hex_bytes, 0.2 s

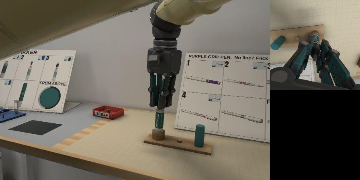R 78 140 606, -1 99 12, -70 -10 70, 18. Camera 269, 0 18 98, 100 -2 0

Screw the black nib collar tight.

7EE80480381E7F0CBCFFC
